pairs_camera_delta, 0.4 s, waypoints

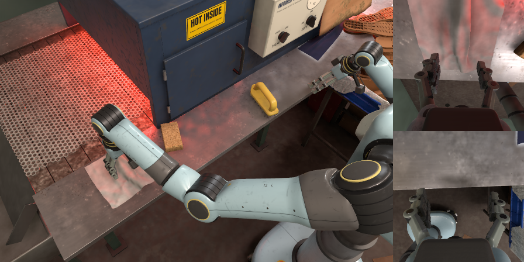R 488 -192 1216, -27 23 93, 79 -50 35, 104. L -224 110 985, 1 60 80, 79 -49 36, 70. Camera 934, 0 -59 -81

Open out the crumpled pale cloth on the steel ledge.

R: position x=+0 y=+0 z=+0 | L: position x=-11 y=+21 z=+40
